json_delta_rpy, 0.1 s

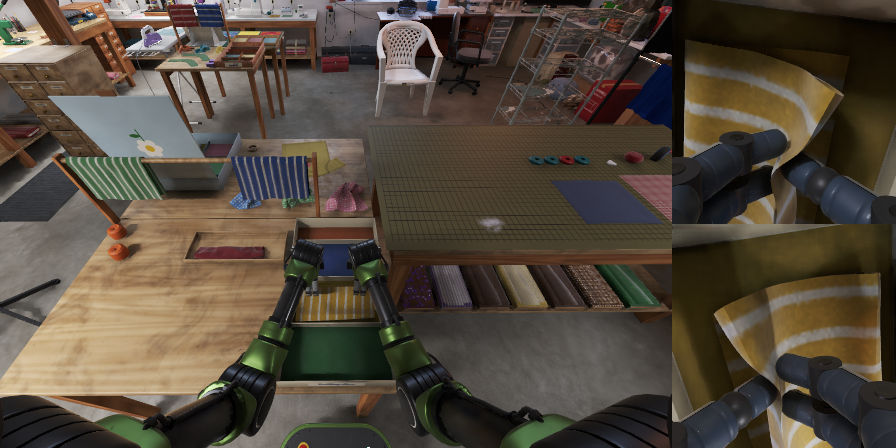R 555 -81 51, -22 1 -98, -97 7 22, 0, tips 0 -12 144, 12 4 146, -12 5 146. L 555 79 51, -22 -1 -98, 97 6 -22, 0, tips 0 7 144, 12 -7 146, -12 -8 145. Base. Head 0 48. Camera 113 0 881, 67 0 -74, 0 -100 0

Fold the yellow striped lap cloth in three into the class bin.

{"right": {"position": {"x": 3.9, "y": -0.3, "z": -3.1}, "rotation": {"roll": -0.2, "pitch": 0.6, "yaw": 0.0}}, "left": {"position": {"x": 3.5, "y": -0.1, "z": -3.3}, "rotation": {"roll": 0.2, "pitch": 0.4, "yaw": -0.2}}}
